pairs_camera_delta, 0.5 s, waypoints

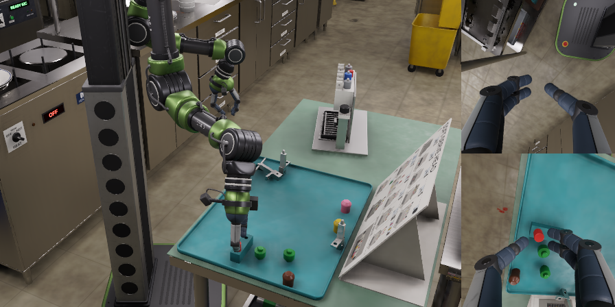R 16 203 1225, 1 80 60, 11 -60 79, 30, tips 0 -24 145, 12 23 146, -12 23 146. L -11 -159 1944, 20 84 51, -98 19 7, 20, tips 0 19 145, 12 -18 147, -12 -18 147. Base. Camera 1772, 0 -86 -51

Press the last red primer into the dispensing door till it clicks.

R: position x=+0 y=+11 z=+9 rotation rx=-0.3 ry=-0.3 rz=-0.2 thumb thumb_x=+0 thumb_y=+0 thumb_z=+0 index index_x=+0 index_y=+0 index_z=+0 middle middle_x=+0 middle_y=+0 middle_z=+0 | L: position x=+0 y=+0 z=+0 grip=+1 thumb thumb_x=+0 thumb_y=+0 thumb_z=+0 index index_x=+0 index_y=+0 index_z=+0 middle middle_x=+0 middle_y=+0 middle_z=+0 | base forward=+0 left=+1 turn_left=+0.0
